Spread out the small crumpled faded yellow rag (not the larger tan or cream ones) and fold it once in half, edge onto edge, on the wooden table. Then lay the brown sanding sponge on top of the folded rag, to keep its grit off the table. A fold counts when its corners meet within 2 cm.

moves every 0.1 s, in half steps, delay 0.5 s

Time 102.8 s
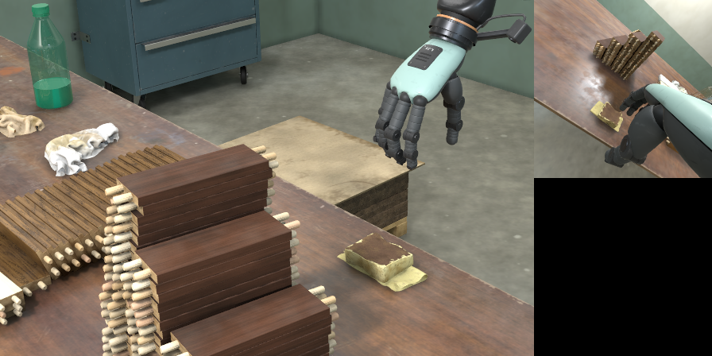C526 R551619520504600504422506438072t515503624i524590626m505590626r485591622l463590609e625571597

done
